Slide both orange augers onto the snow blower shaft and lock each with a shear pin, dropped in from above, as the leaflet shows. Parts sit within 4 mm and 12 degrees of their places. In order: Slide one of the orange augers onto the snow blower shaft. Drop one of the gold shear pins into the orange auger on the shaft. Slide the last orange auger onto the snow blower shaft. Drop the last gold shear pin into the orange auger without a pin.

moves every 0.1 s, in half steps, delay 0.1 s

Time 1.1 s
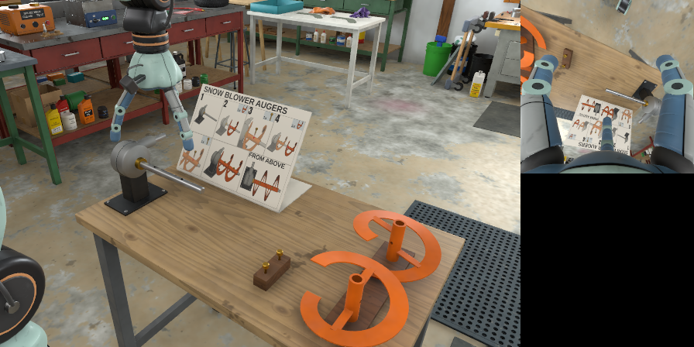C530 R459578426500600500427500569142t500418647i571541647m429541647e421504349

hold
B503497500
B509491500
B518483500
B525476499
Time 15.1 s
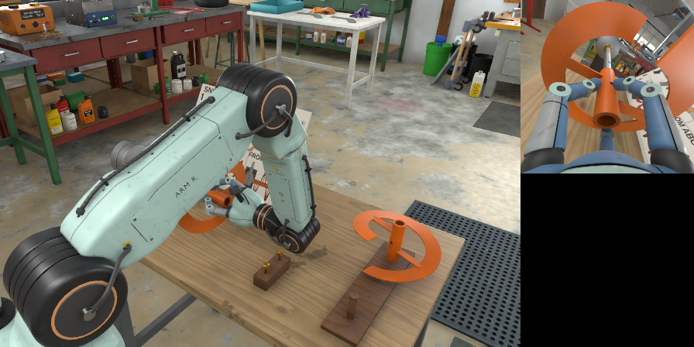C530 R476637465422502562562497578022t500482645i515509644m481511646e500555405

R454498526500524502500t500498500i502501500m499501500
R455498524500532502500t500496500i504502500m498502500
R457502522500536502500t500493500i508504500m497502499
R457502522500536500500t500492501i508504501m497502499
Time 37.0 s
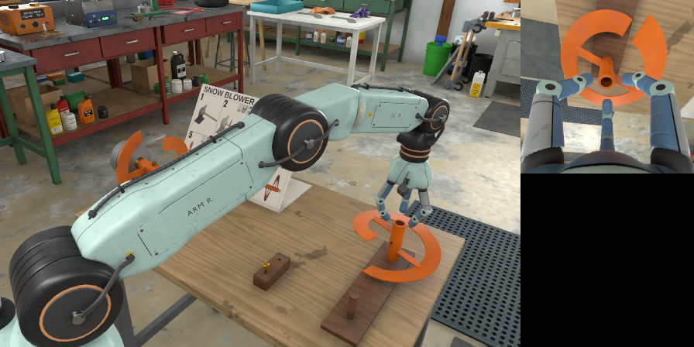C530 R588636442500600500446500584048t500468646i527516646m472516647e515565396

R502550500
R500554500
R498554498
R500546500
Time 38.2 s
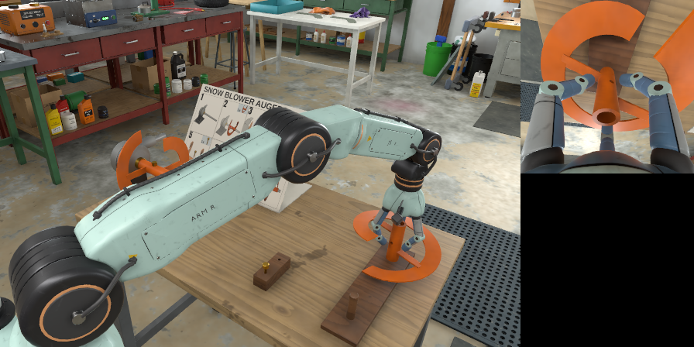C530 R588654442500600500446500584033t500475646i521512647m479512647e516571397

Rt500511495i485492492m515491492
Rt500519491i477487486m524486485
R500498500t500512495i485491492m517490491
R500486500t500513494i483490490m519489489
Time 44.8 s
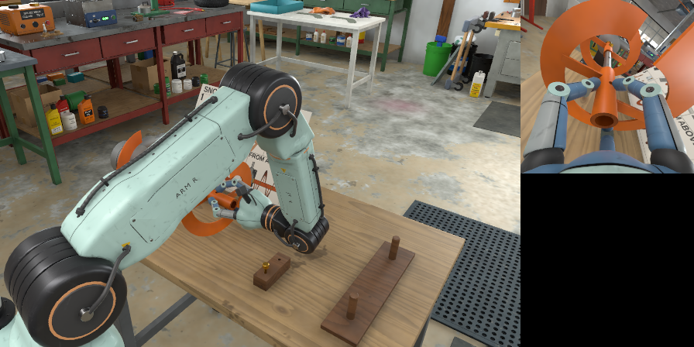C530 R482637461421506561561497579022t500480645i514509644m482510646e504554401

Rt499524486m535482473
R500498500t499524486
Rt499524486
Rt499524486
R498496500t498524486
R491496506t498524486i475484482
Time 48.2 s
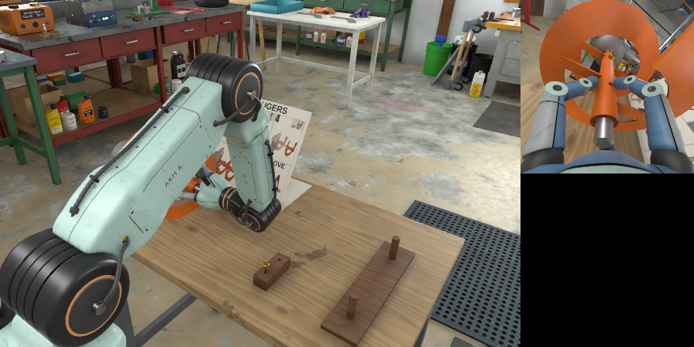C530 R457637479421506561561498579030t500476645i518510645m478513647e489553414

Rt500501500
Rt500499501i503502501m499501500
Rt500498501i504502501m498501500
Rt500497501i504502501
hold
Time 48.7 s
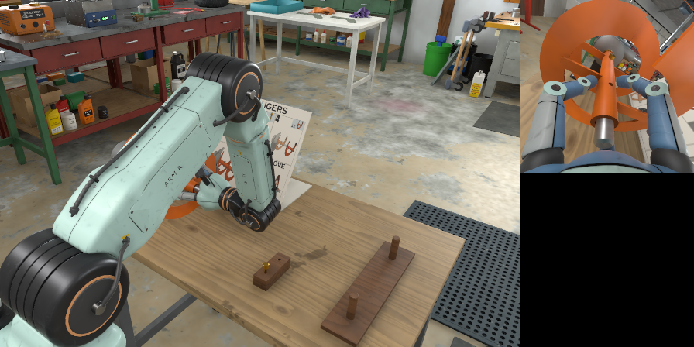C530 R458637479421506561561498579037t500474646i522513646m476514647e489553414

Ri502501501
R502500500t500495500i505503500m496502500
R509500494i505503500
R520500486i504502500
R534500474
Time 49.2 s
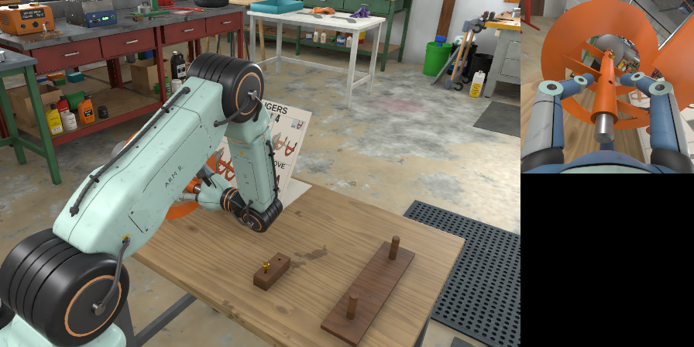C530 R460637478421506561561498579047t500469646i527516646m473516647e491553413

R550500461
R557500456
R559498455499498496500t500504500i496498500m504498500
R552500461496494489500
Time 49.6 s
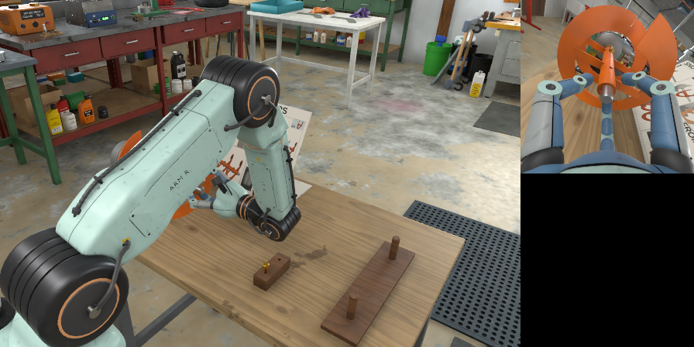C530 R470637470421506561561498579048t500468646i528516646m472516647e496553408

R542500462493492481500t500504500m504498500
R534502464491490473500t500501500m501499500
R533500466488490468500t500507498i491495497m509495497
R529500469488488466500t500502500i498499500m502499500
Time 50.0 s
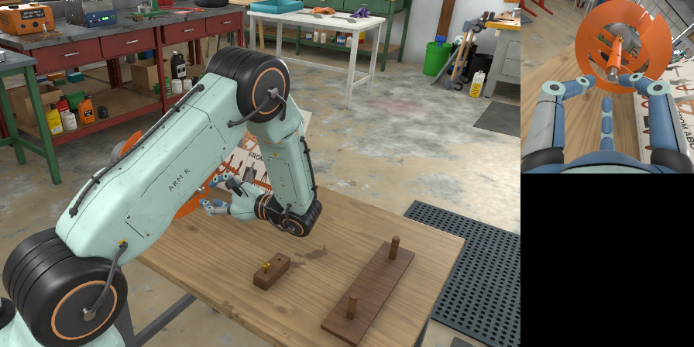C530 R480638460420525555555492583036t500474646i522513646m478513646e498545400

R527502467488488466500t500508498i491494497m510494496
R527502467486488466500t500498501i502501501m498501501
R527500467486488466500t500498501
R529500469488488466500i504503502
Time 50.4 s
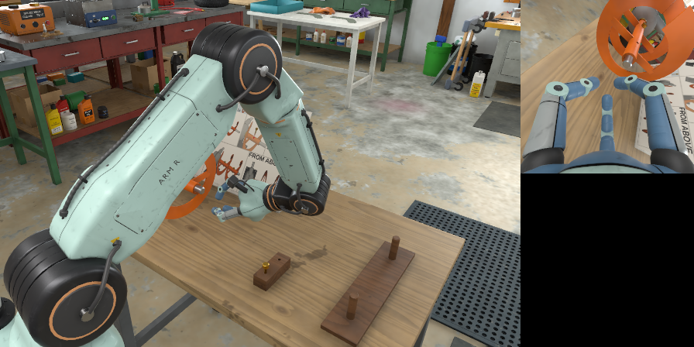C530 R485639454425547546546488588027t500477645i518510645m482510645e495538395

R529500469488488466500
R527502467488488466500
R527502467488488466500
R525502469486488466500
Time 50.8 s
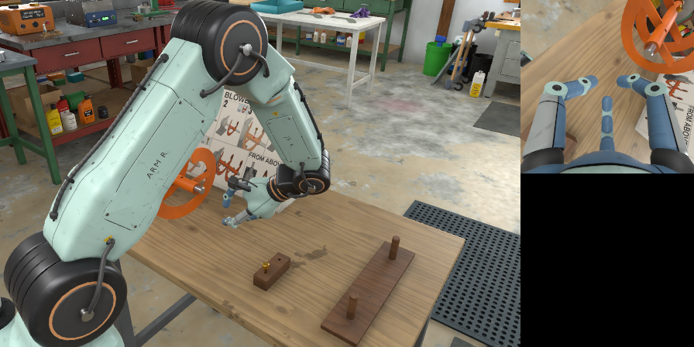C530 R491640446436569535535486593033t500475646i521513646m479512646e490530390

R525500469486488466500
R525500467488488466500
R525502467488488466500
R527502467486488464500
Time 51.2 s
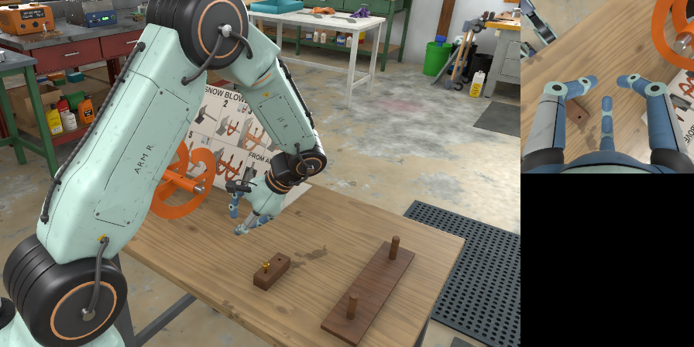C530 R497641438453586523523487596033t500475646i521513646m479512646e484524386

R527502467486490464500
R525502467488488466500
R525504467488488466500
R525506469486490466500
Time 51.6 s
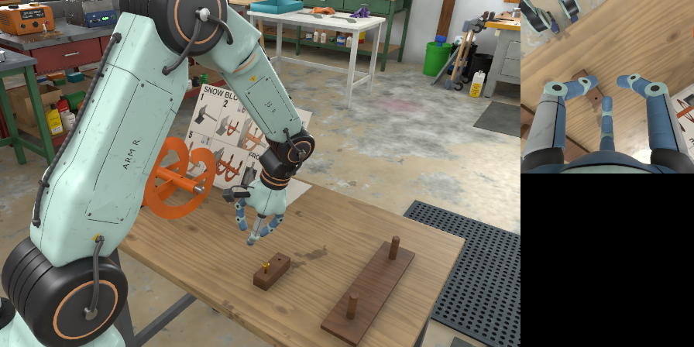C530 R504642430479597510511493599033t500475646i521513646m479512646e476518381

R521508470486490468500
R518512477492492475500
R513520483495494481500
R508524490496496489500
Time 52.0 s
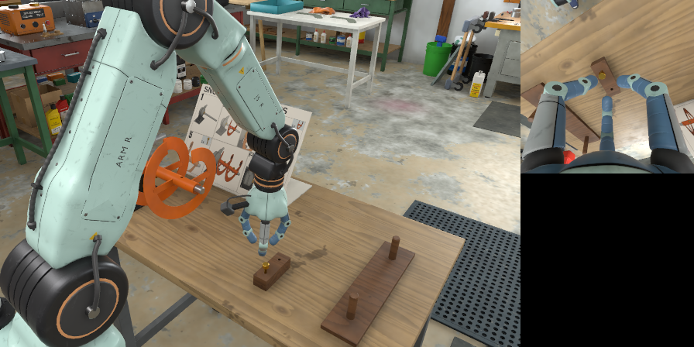C530 R509644424496600502505498600033t500475646i521513646m479512646e473516380

R503520495497498494500
R500512498
hold
hold
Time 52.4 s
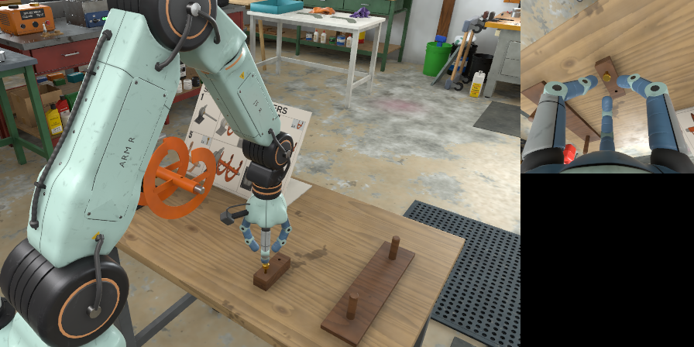C530 R509648423500600501503499600033t500475646i521513646m479512646e474517382

hold
hold
R500514500
R502528498
R502538498498500500500
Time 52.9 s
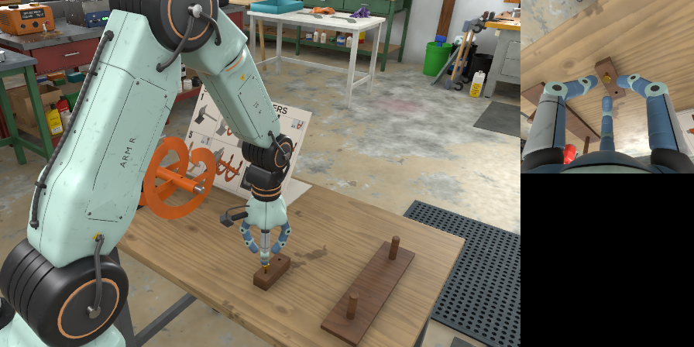C530 R509650423500600501503499600033t500475646i521513646m479512646e474518383

R500538500
R500530500
R500518500
R500508500
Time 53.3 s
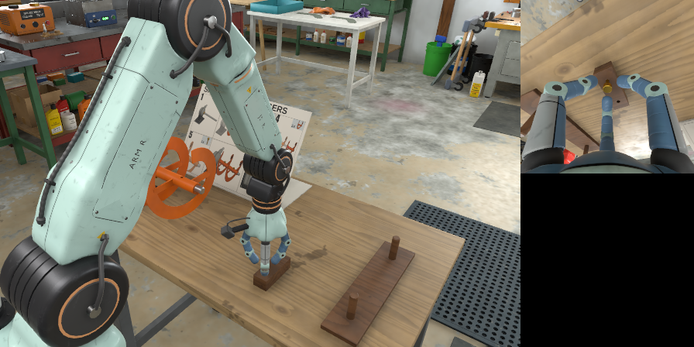C530 R510657423500600499503501600033t500475646i521513646m479512646e478521387

hold
hold
Rt500511500i490494500m510495500
hold
Rt500511500i490494500m510494500
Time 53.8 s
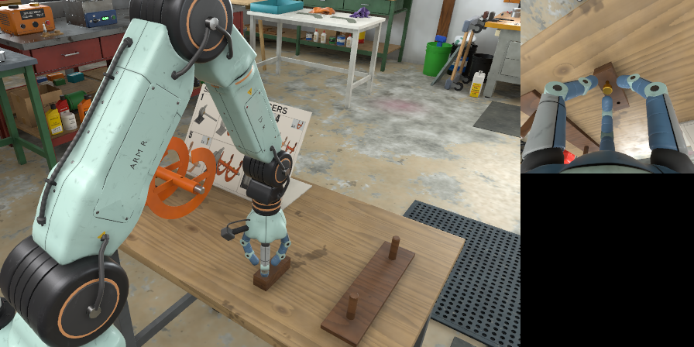C530 R509657423500600500503500600029t500478647i520512647m480511646e479522388

Rt500507497i491494495m509494495
Rt500515491i480488486m520488486
Rt500522486i473484478m528484478
R500498500i474485480m527486480
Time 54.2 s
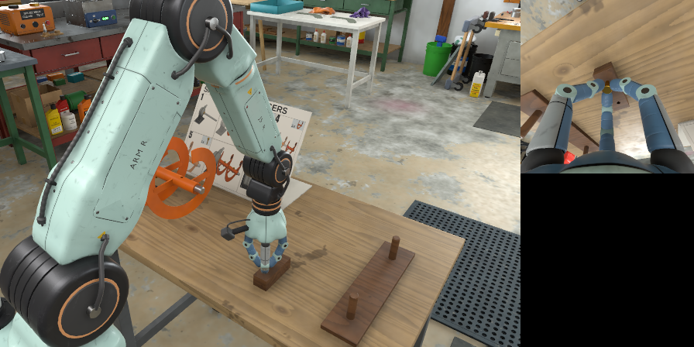C530 R510657423500600500503500600009t500487645i511506645m488506645e479522388

R500490500t500523485i472483477m530484477
R500476500t500524485i471483476m530484476
R500462500
R500454500
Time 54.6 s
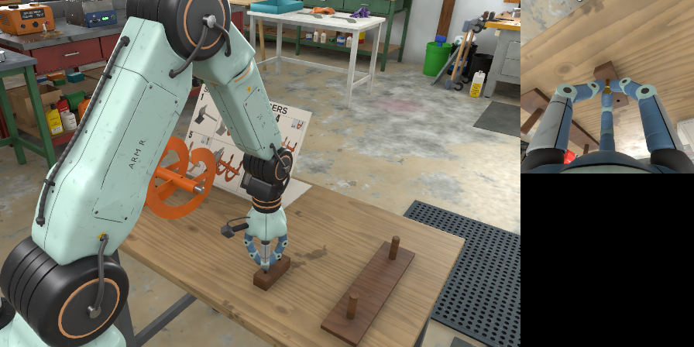C530 R510655423500600500503500600008t500488645i510506645m489506645e477521386

R500452500
R500462500
R500476500
R500488500
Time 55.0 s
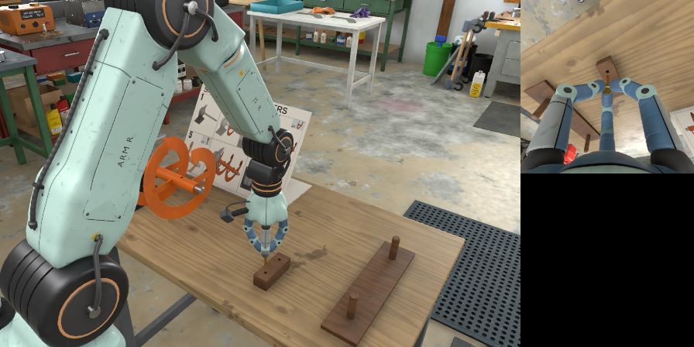C530 R509645423500600500503500600008t500489645i510506645m489506645e473516381

R500494500
hold
hold
Rt500523485i472483477
R495496505500498500500
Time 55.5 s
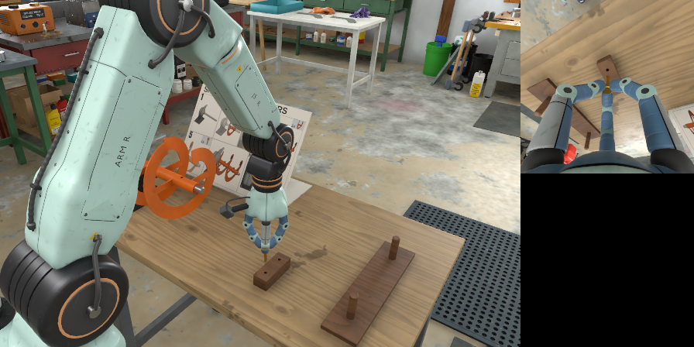C530 R509644423500600500503500600008t500489645i510506645m489506645e472516380

R486490511500492500500
R467478522502484500500
R447464536502474500500
R435454544502468502500
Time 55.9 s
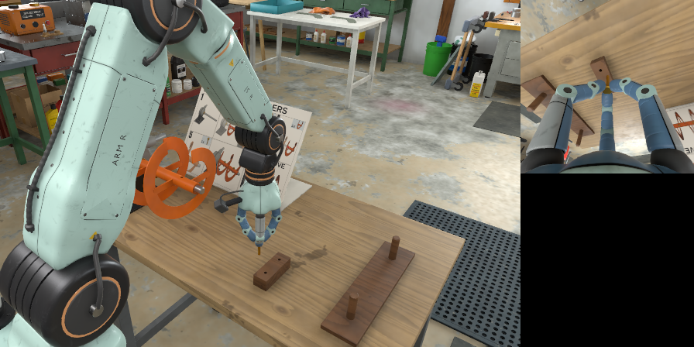C530 R503639428500600500492500600008t500489645i510506645m489506645e468514379

R427448549502464502500
R427448549502464502500
R426448551502464502500
R426448551502464502500
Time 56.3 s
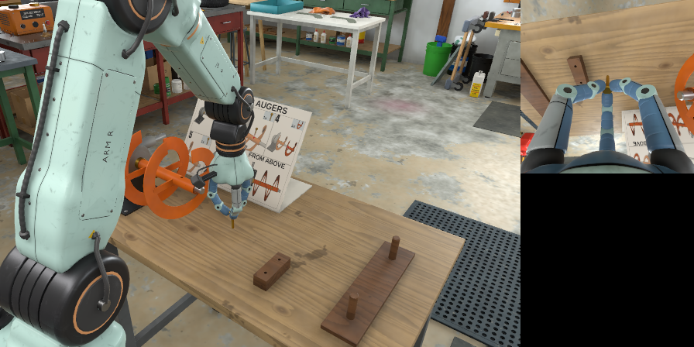C530 R487628439500600502465498594008t500489645i510506645m489506645e461510376

R426448551502462502500
R426450551503464504500
R426452553501468504500
R427460557500476502500
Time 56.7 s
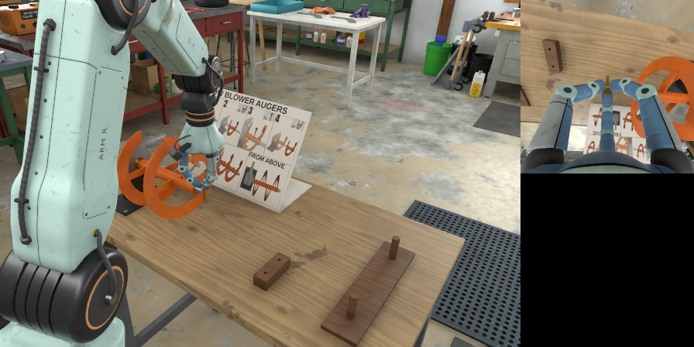C530 R471617450498600503442497581008t500489645i510506645m489506645e456510376

R424468564502484502500
R433478572502492502500
R451488582
R474502582
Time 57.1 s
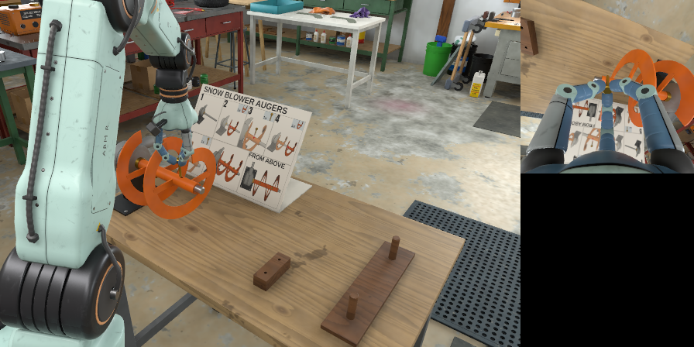C530 R458611463498600503436496577008t500489645i510506645m489506645e454512381

R495514576
R504524558
R505530532
R504528511
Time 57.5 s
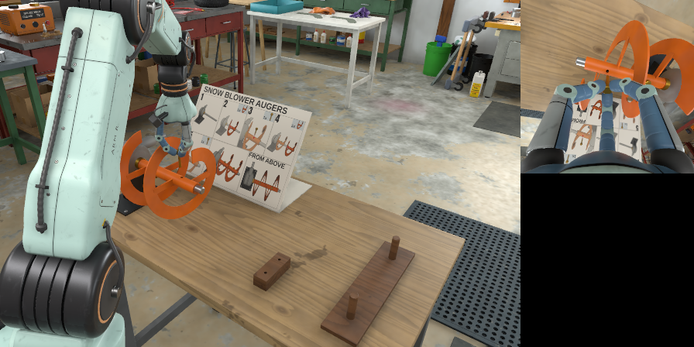C530 R457615478497600503436496577008t500489645i510506645m489506645e454519395

R502520502
R500512500
hold
hold
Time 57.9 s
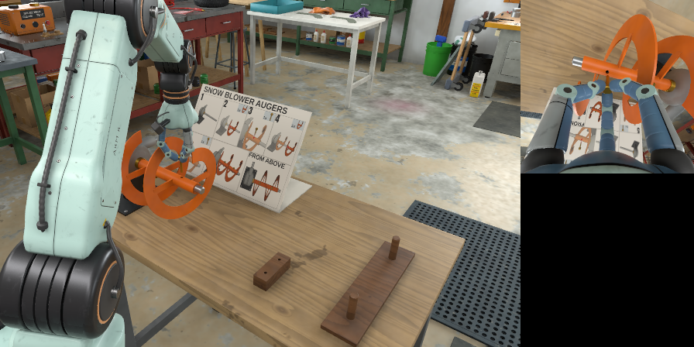C530 R457619479497600503436496577008t500489645i510506645m489506645e454520398

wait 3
R500502498
R500506498500498500500
R500508498
R499512496
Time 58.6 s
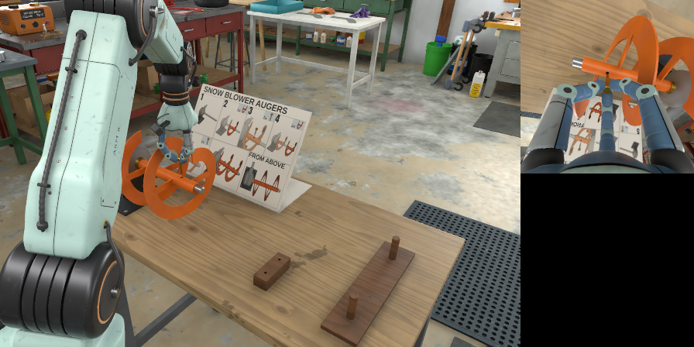C530 R457620478497600503436496576008t500489645i510506645m489506645e454520398

R500514498
R500512498
R500512500
R502510500
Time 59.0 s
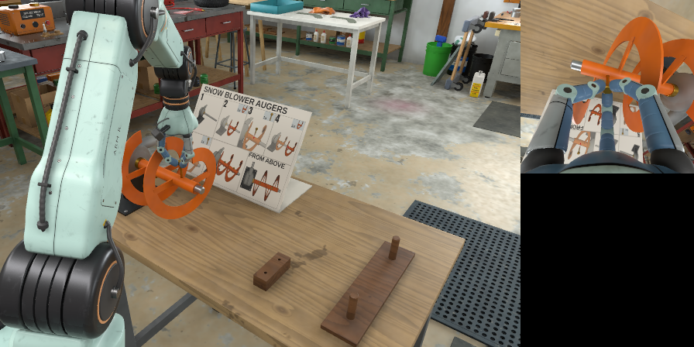C530 R457622478497600503436496576008t500489645i510506645m489506645e454521398

R502506500
Ri473482477m530485476
hold
hold
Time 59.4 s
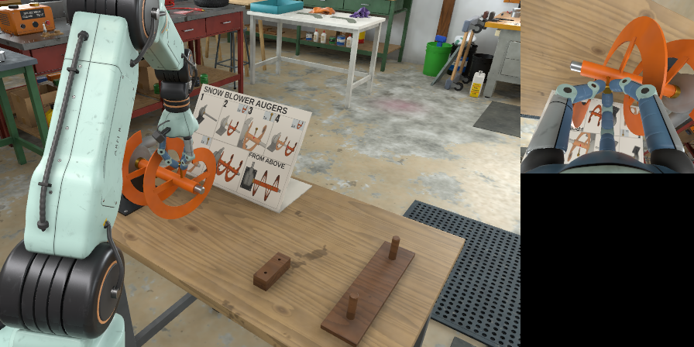C530 R457624478497600503436496576008t500489645i511506645m490507645e454521399

R498508502
R499514504500500502500
R501522504503500504500
R500526502503500504500
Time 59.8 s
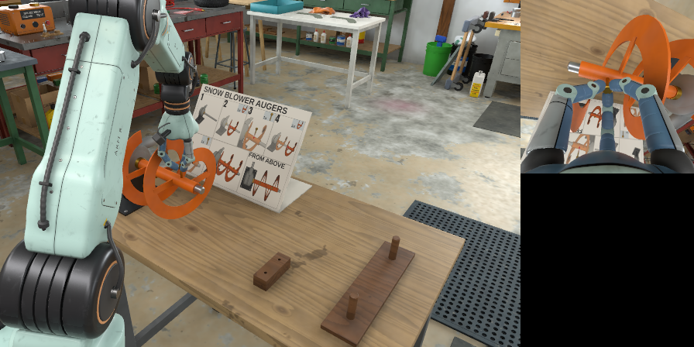C530 R457626479496600504436495576008t500489645i511506645m490507645e454522400

R500522500503500504500
R500516500503500504500t500518489i478487484m523487483
R500510500t500506497i492495496m509495496
Rt500499500i501500500m499500500
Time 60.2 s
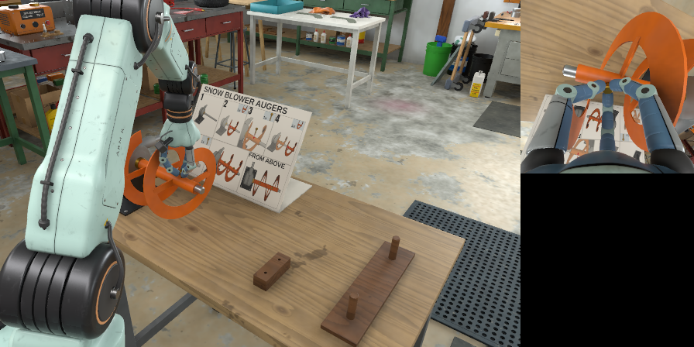C530 R457630479494600506436492576008t500489645i511506645m490507645e455523401

Rt500497500i502501500m498501500
hold
hold
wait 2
R500488500
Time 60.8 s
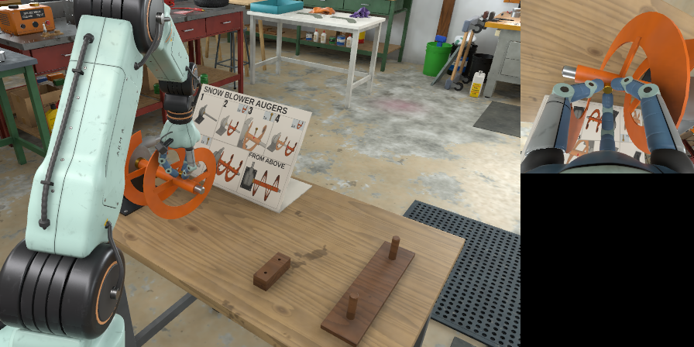C530 R457630479494600506436492576014t500485645i514507646m487508645e455523401

R502472498
R504450497
R504430497t500498501i501501500m498501500
R503420495
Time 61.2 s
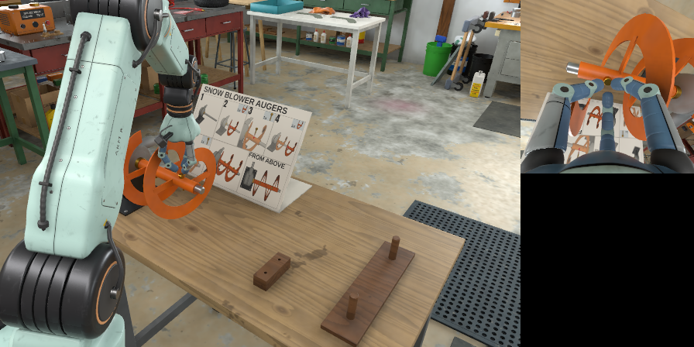C530 R457624478494600506436492576014t500485645i513507646m487508645e455521398

R503414495t500492501i506504501m493503501
R498416488t500480501i517510501m483509501
R488420478t500470501i526515501m474514501
R478424465t500466500i530517500m470517500
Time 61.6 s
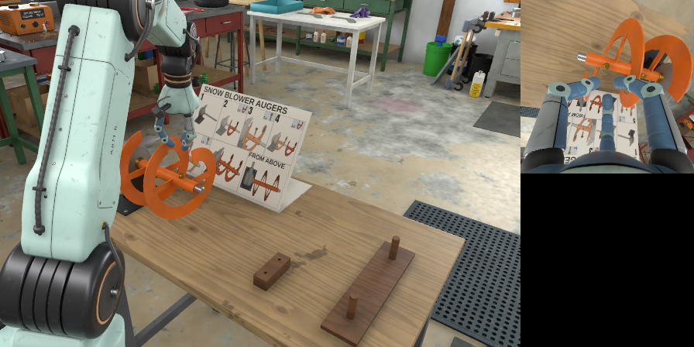C530 R457606477494600506436491576031t500476646i520511646m480512646e454516391

R472430458
R473450464
R481470475m495503500
R490488490
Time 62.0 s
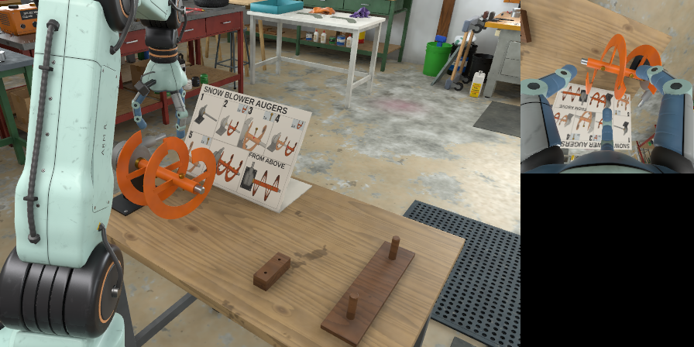C530 R451591468494600506436491576097t500442646i549528647m451528646e452510379

R497496496i501501500
R500500500
hold
hold
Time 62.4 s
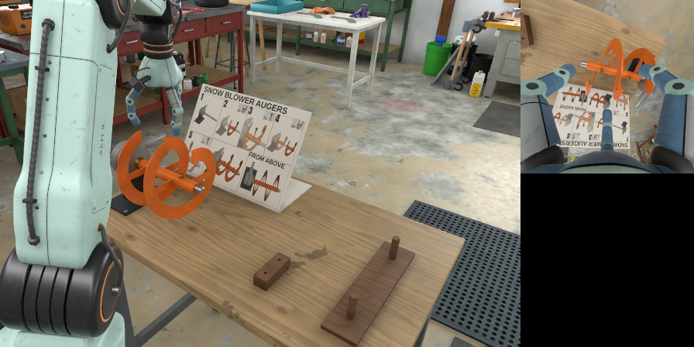C530 R451590467494600506436492576100t500442646i550529646m450529647e452510379

hold
hold
hold
hold
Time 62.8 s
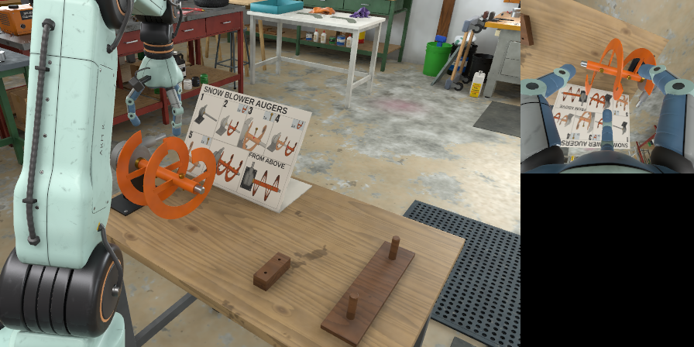C530 R451590467494600506436492576100t500442646i550529647m450529647e452510379

hold
hold
hold
hold
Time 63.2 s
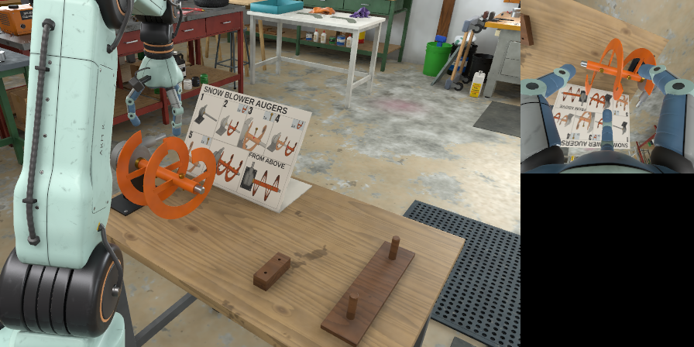C530 R451590467494600506436492576100t500442646i550529647m450529647e452510379

done
